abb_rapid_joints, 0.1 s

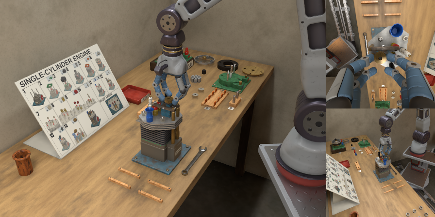R joints 26 10 119 0 51 8, 675 -188 235, 0 0 -100, 84 -55 0, 25, tips 18 -21 147, 18 21 146, -18 17 147, -18 -17 147. Torso joints 399. Base. Camera 755 753 761, -5 -85 -52, -100 6 0
MoveAbsJ [25.7,9.9,118.7,-0.2,51.3,7.6], vmax, fine, tool0;
g_MoveTo 25.1;
Set_thumb [18.0,-20.5,147.2];
Set_index [18.4,20.5,146.4];
Set_middle [-18.4,16.7,146.6];
Set_ring [-18.4,-17.1,146.6];
Set_torso [398.9];
Set_base [0.0,0.0,0.0];

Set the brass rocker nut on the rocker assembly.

MoveAbsJ [25.2,9.0,119.9,-0.2,51.1,39.2], vmax, fine, tool0;
g_MoveTo 10.1;
Set_thumb [18.2,-16.9,145.7];
Set_index [18.4,18.5,145.6];
Set_middle [-18.4,16.2,146.1];
Set_ring [-18.4,-16.7,146.1];
